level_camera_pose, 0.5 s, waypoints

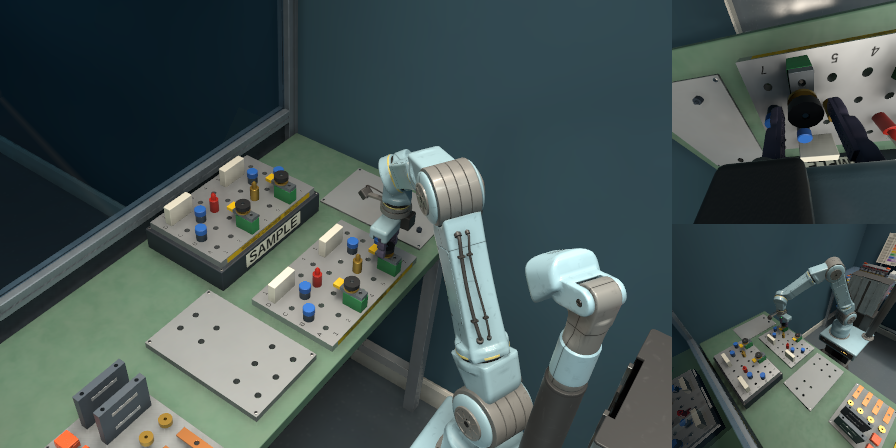R 168 1121 1239, 0 100 0, -54 0 -84, 44. Base. Camera 2070, 2 66 75, 100 -4 0
R542780560500600500446500416044 B500500500

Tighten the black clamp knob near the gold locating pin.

R536780560501600500555500417044
